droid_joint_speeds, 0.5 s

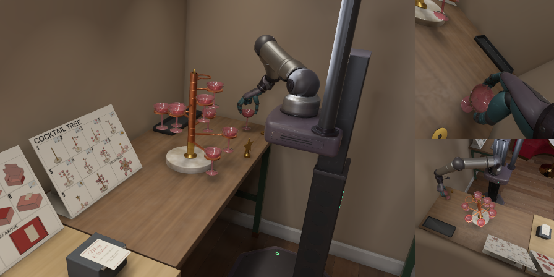R joints 48 77 -37 59 82 73 -123, 410 -494 114, 0 1 -100, 94 35 0, 66, tips 15 7 124, 24 88 125, 6 88 125, -10 41 58, -21 40 52. Torso joints 782. Base. Camera -151 1326 775, 37 -84 -41, -90 -42 6

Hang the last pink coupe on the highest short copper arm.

[-0.06, -0.24, -0.04, 0.12, -0.12, 0.10, 0.07, 0.47, 0.000, 0.000, 0.000, 0.000, 0.000, 0.000, 0.000, 0.000, 0.000, -0.002, 0.003, -0.003, -0.002, 0.003, -0.003, 0.000, 0.000, 0.000, 0.000]
